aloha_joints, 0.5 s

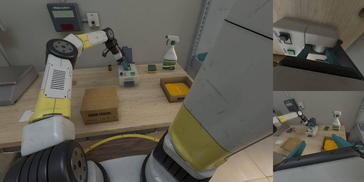R joints 52 -22 -19 129 55 77 65, 347 -353 342, 83 34 -45, 39 -92 2, 110. L joints 9 68 56 50 143 -68 115, 787 -73 77, 7 -45 -89, 100 -1 8, 63. Camera -50 -14 514, 78 -12 -62, -15 -99 0
[0.159, 1.183, 0.975, 0.877, 2.499, -1.192, 2.014, 0.58, 0.914, -0.376, -0.334, 2.246, 0.967, 1.350, 1.133, 1.00]

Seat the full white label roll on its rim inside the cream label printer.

[0.291, 0.969, 1.030, 1.169, 2.511, -1.080, 2.089, 0.82, 0.914, -0.377, -0.334, 2.246, 0.967, 1.350, 1.133, 1.00]
